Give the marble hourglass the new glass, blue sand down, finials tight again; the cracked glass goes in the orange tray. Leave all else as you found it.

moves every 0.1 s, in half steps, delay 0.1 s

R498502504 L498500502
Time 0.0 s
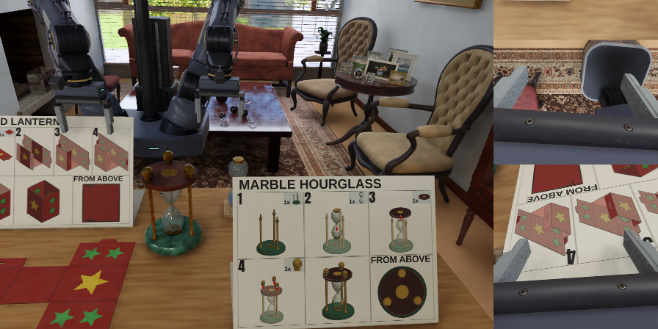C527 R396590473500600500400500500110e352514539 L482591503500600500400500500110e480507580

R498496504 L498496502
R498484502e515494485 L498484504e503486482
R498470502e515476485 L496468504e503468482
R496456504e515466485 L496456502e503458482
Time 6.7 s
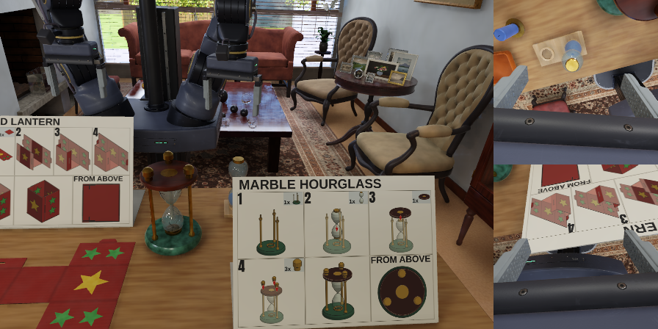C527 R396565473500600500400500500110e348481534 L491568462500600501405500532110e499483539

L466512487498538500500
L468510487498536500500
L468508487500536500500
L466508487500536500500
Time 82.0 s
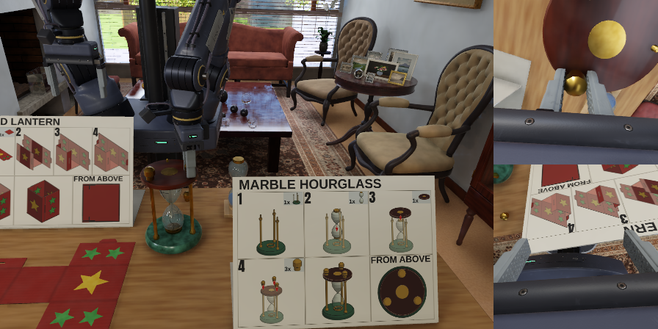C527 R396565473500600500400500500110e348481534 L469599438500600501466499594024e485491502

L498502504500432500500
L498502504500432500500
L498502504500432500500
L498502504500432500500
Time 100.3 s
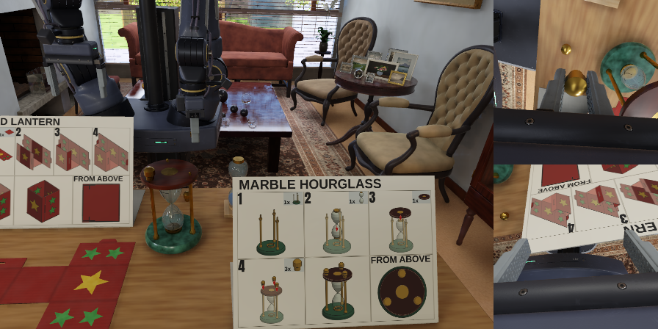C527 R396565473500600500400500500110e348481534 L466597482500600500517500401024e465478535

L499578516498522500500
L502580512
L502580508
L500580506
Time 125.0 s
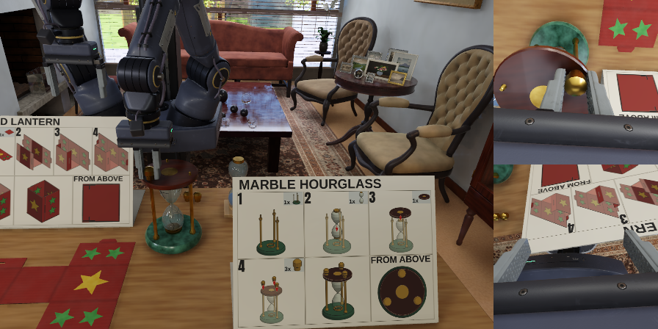C527 R396565473500600500400500500110e348480534 L447599432500600500401500489023e455492499

L500502506500432500500
L500502506500432500500
L500502506500432500500
L500502506500432500500
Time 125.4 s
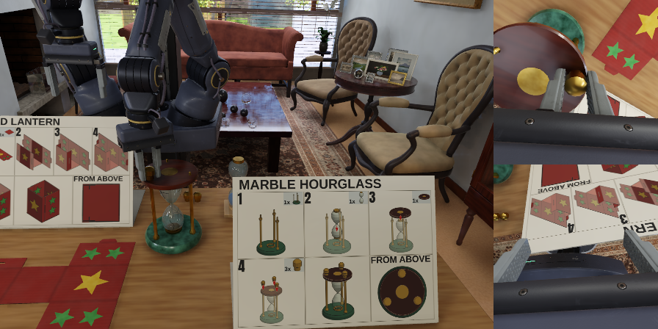C527 R396565473500600500400500500110e348480534 L447599432500600499419500441023e450493500

L500502506500432500500
L500502504500430500500e463530477
L500502504500430500500
L500502504500430500500
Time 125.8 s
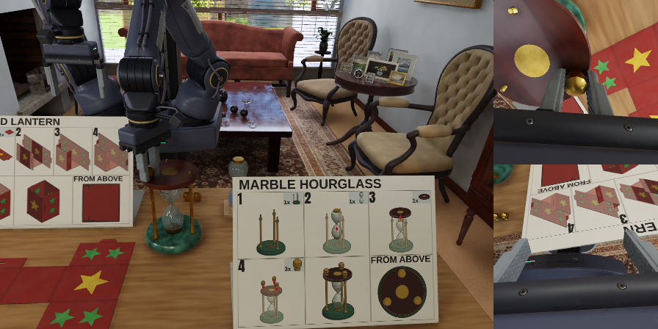C527 R396565473500600500400500500110e348480534 L447599432500600499459500409023e444494500

L500502504500432500500
L500502504500432500500
L500502504500432500500
L500502504500432500500
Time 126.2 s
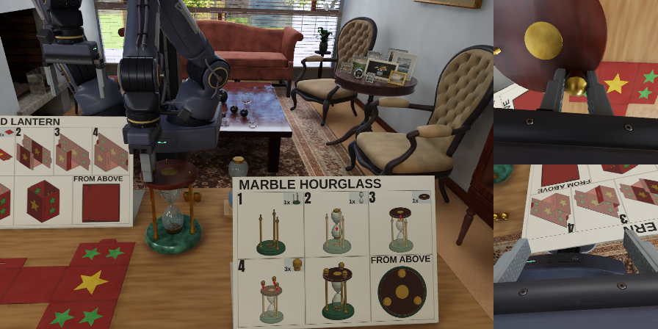C527 R396565473500600500400500500110e348480534 L447599432500600500509500400023e438496501

L498502504500432500500e465538477
L500502504500430500500
L500502504500432500500
L500502504500432500500
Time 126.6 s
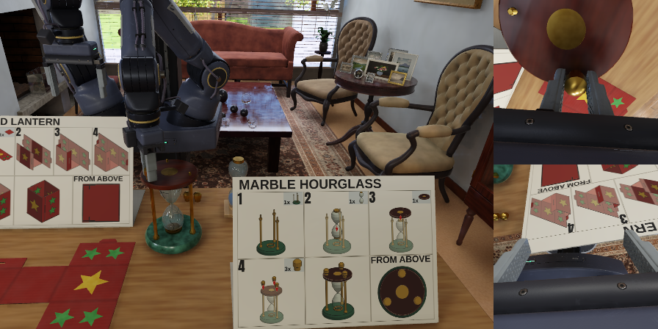C527 R396565473500600500400500500110e348481534 L447599432500600500558500418023e431500502

L500502504500432500500
L500502504500430500500
L500504504500430500500
L500504504500432500500
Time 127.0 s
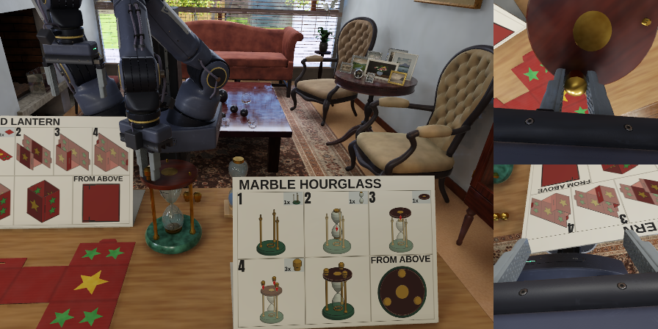C527 R396565473500600500400500500110e348481534 L447599432500600500590500457023e426503502

L500504504500436500500
L500504504500460500500
L500504504500486500500
Le497526472
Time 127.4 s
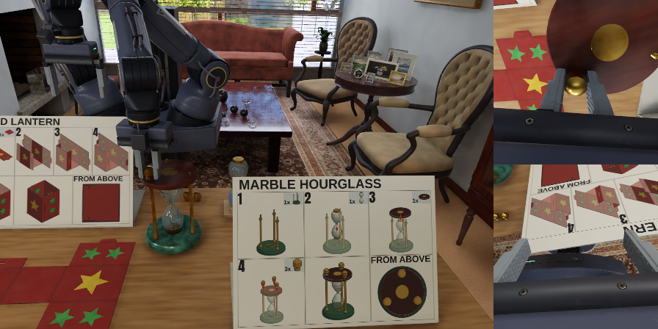C527 R396565473500600500400500500110e348481534 L447599432500600500600500493023e422506503

hold
hold
L500504504500502500514
L500504504500502500512
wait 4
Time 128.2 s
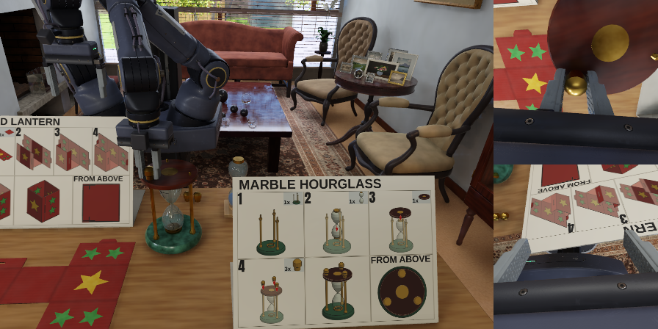C527 R396565473500600500400500500110e348481534 L447599432500600500600500494023e421507503

hold
hold
L502500502500504500500
L502500502500516500500
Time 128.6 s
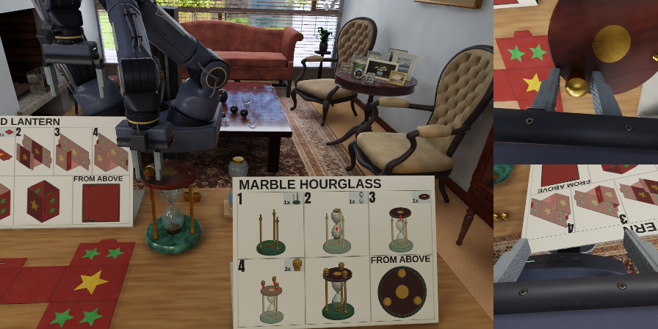C527 R395565473500600500400500500110e348481534 L447599432500600500600500493035e421507503

L502500504500534500500
L502500504500566500500
L502500502498594500500
L500500502498604500500
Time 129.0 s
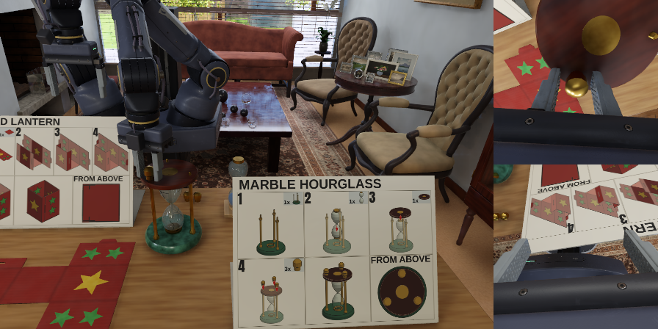C527 R395565473500600500400500500110e348481534 L447599432501600500594500466035e424505502

L500500502500606500500
L502500502500608500500e539498467
L502498504500608500500
L502498504500608500500
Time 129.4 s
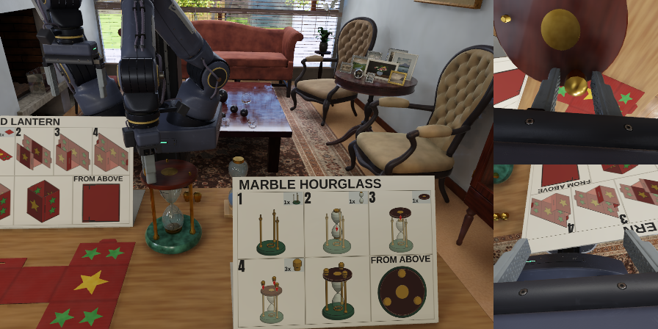C527 R396565473500600500400500500110e348481534 L447599432500600500532499405035e432499502

L500500502500608500500
L502500502500608500500
L502500504500606500500
L500500504500608500500e537510467
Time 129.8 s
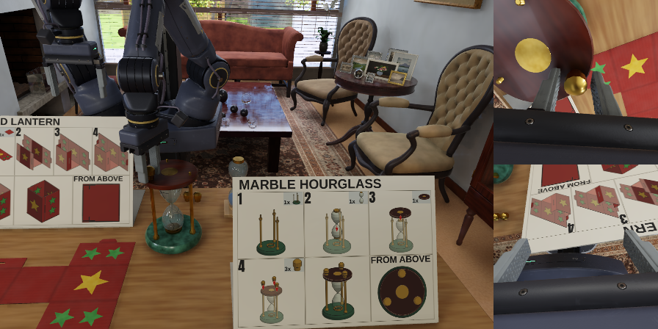C527 R396565473500600500400500500110e348481534 L447599432500600500454500411035e442495501

L500500504500610500500
L500500502500610500500
L502502502500608500500
L502502504500606500500
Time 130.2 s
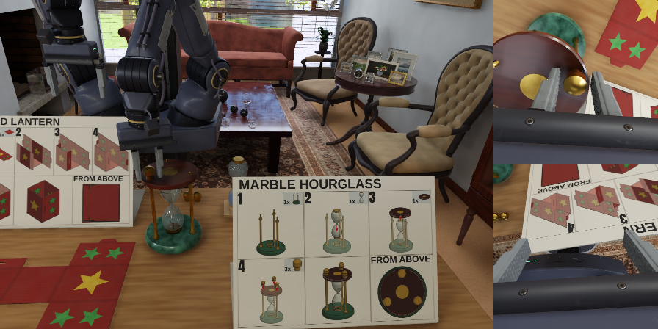C527 R396565473500600500400500500110e348481534 L447599432500600500404500473035e452493499

L502500504500604500500e529516467
L500500504500606500500
L500502504500608500500
L500502504500606500500
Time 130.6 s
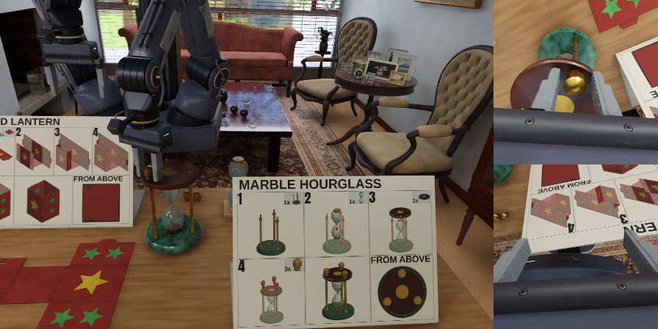C527 R396565473500600500400500500110e348480534 L447599432500600500414500550035e460492497

L500500504500608500500
L502498502500608500500
L502500502500606500500
L500502504500608500500e521524469
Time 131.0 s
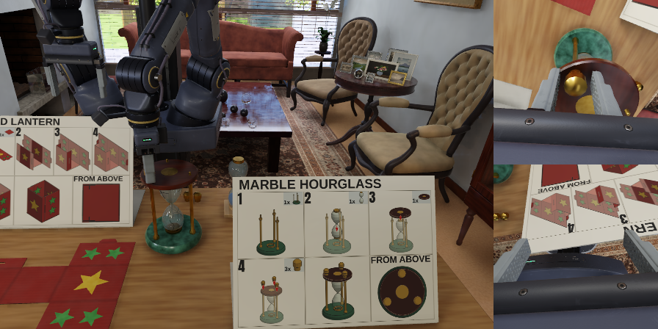C527 R396565473500600500400500500110e348480534 L447599432500600501476499597035e469493496

L500502504500608500500
L500500504500610500500
L502500504498606500500
L500500504498606500500
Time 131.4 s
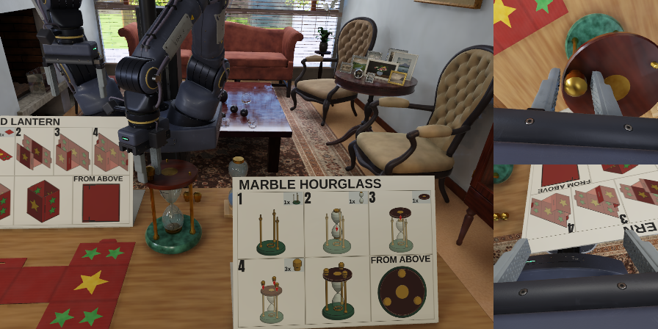C527 R396565473500600500400500500110e348480534 L447599432500600501554499584035e475495494

L500500504500606500500
L500502502500606500500
L500502502500608500500
L500502504500606500500e515530471
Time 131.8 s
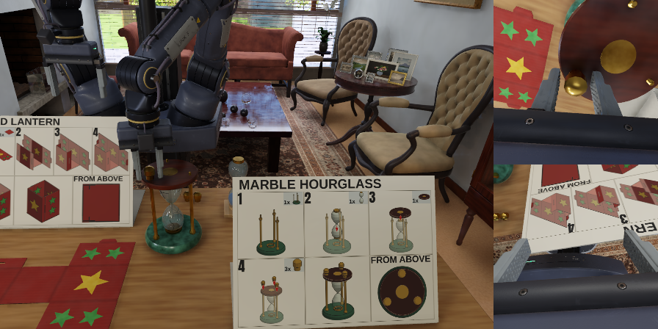C527 R396565473500600500400500500110e348480534 L447599432501600500598499520035e482497492

L500500504500602500500
L498500504500564500500
L500500502500524500500
hold
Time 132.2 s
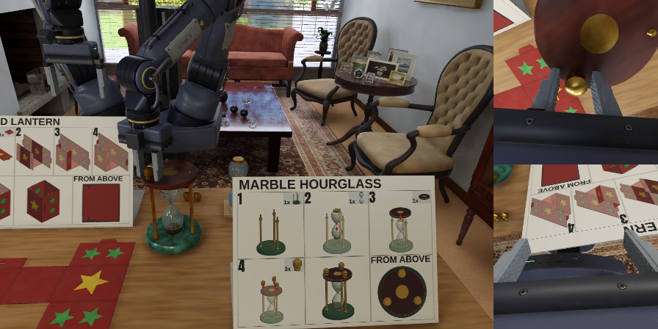C527 R396565473500600500400500500110e348481534 L447599432501600500593499462035e486499491

L500502504500500500464
hold
hold
hold
